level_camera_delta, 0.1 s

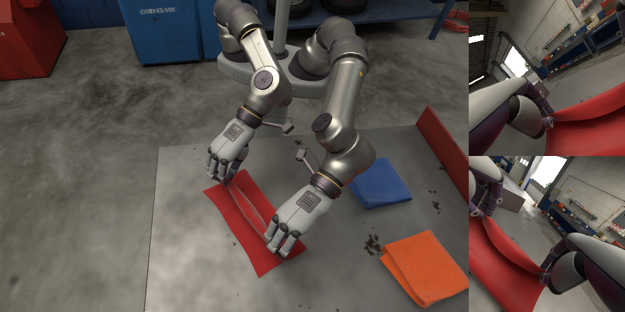R -38 620 413, -17 97 -18, -68 -25 -69, 2, tips 18 43 135, 23 62 137, 6 61 137, -12 57 134. L 71 620 243, -29 91 -31, 64 42 64, 1, tips 17 -44 134, 23 -62 138, 6 -61 137, -12 -57 134. Camera 1555, -2 79 61, 100 3 0

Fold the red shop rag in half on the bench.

R487522492497499502498t501510496i499492497m500497499r500500500 L488521493496499504499t501491497i499508497m500503498r500500500
